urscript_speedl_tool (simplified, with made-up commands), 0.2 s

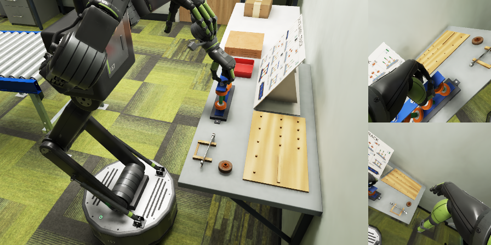R 4 318 707, 0 100 0, 96 0 -27, 96, tips 15 -12 123, 21 106 124, 4 106 125, -13 107 122, -28 104 102. L 131 648 951, 0 100 -8, -86 4 51, 2, tips 17 -34 106, 18 -58 109, 7 -45 63, -10 -43 56, -22 -42 50. Base. Camera 1599, -2 67 75, 100 3 0

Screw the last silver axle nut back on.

right: speedl(in_tool([0.000, 0.000, 0.000, 0.00, 0.00, 0.00]), a=5)
right: rq_move(0)
right: set_thumb([0.000, 0.000, 0.000])
right: set_index([0.000, 0.000, 0.000])
right: set_middle([0.000, 0.000, 0.000])
right: set_ring([0.000, 0.000, 0.000])
right: set_little([0.000, 0.000, 0.000])
left: speedl(in_tool([0.000, 0.000, 0.000, 0.00, 0.00, 0.00]), a=5)
left: rq_move(245)
left: set_thumb([-0.001, 0.044, 0.016])
left: set_index([-0.006, -0.045, 0.018])
left: set_middle([0.000, 0.000, 0.000])
left: set_ring([0.000, 0.000, 0.000])
left: set_little([0.000, 0.000, 0.000])
set_base([0.000, 0.000, 0.00])
